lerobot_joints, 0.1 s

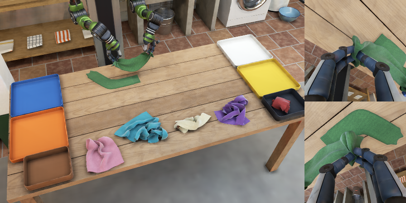R joints -17 3 106 29 -80 135, 488 -46 175, 0 0 -100, -43 -90 0, 0, tips 0 -10 145, 12 4 146, -12 4 147. L joints 6 0 110 35 -89 122, 488 195 178, 0 0 -100, 53 -85 0, 0, tips 0 8 146, 12 -8 147, -12 -7 147. Torso joints 756. Base. Camera 1977 -246 1393, -64 20 -74, 30 95 0
{"right_j1.pos": -16.6, "right_j2.pos": 2.9, "right_j3.pos": 105.8, "right_j4.pos": 28.9, "right_j5.pos": -80.5, "right_j6.pos": 134.8, "right_grip.pos": 0, "right_thumb_x.pos": 0.0, "right_thumb_y.pos": -10.1, "right_thumb_z.pos": 145.4, "right_index_x.pos": 11.5, "right_index_y.pos": 4.3, "right_index_z.pos": 146.4, "right_middle_x.pos": -11.5, "right_middle_y.pos": 4.4, "right_middle_z.pos": 146.9, "left_j1.pos": 5.6, "left_j2.pos": -0.5, "left_j3.pos": 109.8, "left_j4.pos": 35.2, "left_j5.pos": -89.1, "left_j6.pos": 122.2, "left_grip.pos": 0, "left_thumb_x.pos": 0.0, "left_thumb_y.pos": 8.0, "left_thumb_z.pos": 145.8, "left_index_x.pos": 11.5, "left_index_y.pos": -8.2, "left_index_z.pos": 146.9, "left_middle_x.pos": -11.5, "left_middle_y.pos": -7.0, "left_middle_z.pos": 146.7, "t1.pos": 756.4, "forward.pos": 0.0, "left.pos": 0.0, "turn_left.pos": 0.0}

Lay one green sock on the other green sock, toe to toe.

{"right_j1.pos": -16.7, "right_j2.pos": 3.0, "right_j3.pos": 105.6, "right_j4.pos": 28.8, "right_j5.pos": -80.4, "right_j6.pos": 134.9, "right_grip.pos": 0, "right_thumb_x.pos": 0.0, "right_thumb_y.pos": -2.5, "right_thumb_z.pos": 142.3, "right_index_x.pos": 11.5, "right_index_y.pos": -0.9, "right_index_z.pos": 144.2, "right_middle_x.pos": -11.5, "right_middle_y.pos": -2.6, "right_middle_z.pos": 143.9, "left_j1.pos": 5.8, "left_j2.pos": -0.4, "left_j3.pos": 109.7, "left_j4.pos": 35.3, "left_j5.pos": -89.1, "left_j6.pos": 122.1, "left_grip.pos": 0, "left_thumb_x.pos": 0.0, "left_thumb_y.pos": -0.9, "left_thumb_z.pos": 142.1, "left_index_x.pos": 11.5, "left_index_y.pos": -1.2, "left_index_z.pos": 144.0, "left_middle_x.pos": -11.5, "left_middle_y.pos": -0.7, "left_middle_z.pos": 143.9, "t1.pos": 756.4, "forward.pos": -3.1, "left.pos": -13.7, "turn_left.pos": 0.5}
